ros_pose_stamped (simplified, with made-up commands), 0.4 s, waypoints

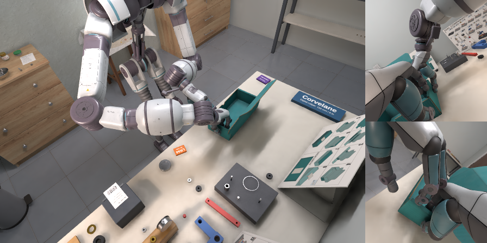R 668 -135 43, 14 0 -99, -1 100 0, 4, tips 21 45 151, 30 69 153, 6 71 153. L 575 -137 87, 47 1 -88, -88 -2 -47, 44, tips 22 -26 153, 30 -91 154, 6 -91 154. Base. Camera 1032 -675 907, -49 41 -77, 73 67 -10
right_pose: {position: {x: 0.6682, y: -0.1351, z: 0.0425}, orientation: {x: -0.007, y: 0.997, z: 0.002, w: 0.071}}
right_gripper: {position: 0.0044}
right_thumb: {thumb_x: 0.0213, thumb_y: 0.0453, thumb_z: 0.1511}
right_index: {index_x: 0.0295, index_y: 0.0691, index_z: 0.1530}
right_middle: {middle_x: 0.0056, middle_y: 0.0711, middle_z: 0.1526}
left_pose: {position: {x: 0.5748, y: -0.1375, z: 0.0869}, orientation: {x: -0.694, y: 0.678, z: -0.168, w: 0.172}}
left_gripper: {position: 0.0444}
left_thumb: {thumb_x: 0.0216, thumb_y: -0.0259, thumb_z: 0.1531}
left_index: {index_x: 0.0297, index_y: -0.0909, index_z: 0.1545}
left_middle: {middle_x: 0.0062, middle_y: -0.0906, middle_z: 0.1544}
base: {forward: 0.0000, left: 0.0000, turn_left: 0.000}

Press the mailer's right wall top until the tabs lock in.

right_pose: {position: {x: 0.6684, y: -0.1340, z: 0.0355}, orientation: {x: -0.008, y: 0.998, z: 0.002, w: 0.070}}
right_gripper: {position: 0.0004}
right_thumb: {thumb_x: 0.0238, thumb_y: 0.0595, thumb_z: 0.1467}
right_index: {index_x: 0.0295, index_y: 0.0591, index_z: 0.1500}
right_middle: {middle_x: 0.0056, middle_y: 0.0681, middle_z: 0.1516}
left_pose: {position: {x: 0.5824, y: -0.1541, z: 0.0809}, orientation: {x: -0.691, y: 0.681, z: -0.168, w: 0.171}}
left_gripper: {position: 0.0446}
left_thumb: {thumb_x: 0.0217, thumb_y: -0.0258, thumb_z: 0.1531}
left_index: {index_x: 0.0297, index_y: -0.0912, index_z: 0.1544}
